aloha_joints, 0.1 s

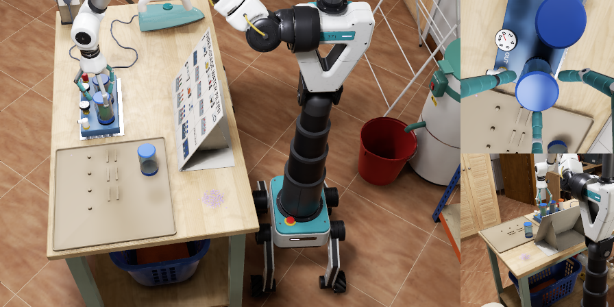R joints 26 136 -112 96 -15 36 2, -55 -737 1003, 0 0 -100, 11 99 0, 66, tips 0 -39 200, 34 20 199, -34 20 200. Torso joints 454. Base. Camera 1321 -378 2414, -62 4 -78, 5 100 1
[0.450, 2.367, -1.963, 1.671, -0.264, 0.623, 0.040, 0.38, 0.000, -0.039, 0.200, 0.034, 0.020, 0.199, -0.034, 0.020, 0.200, 0.454, 0.000, 0.000, 0.000]

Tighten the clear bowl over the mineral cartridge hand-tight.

[0.552, 2.381, -1.953, 1.636, -0.429, 0.675, -0.299, 0.38, 0.000, -0.039, 0.200, 0.034, 0.020, 0.199, -0.035, 0.020, 0.200, 0.454, 0.000, 0.000, 0.000]
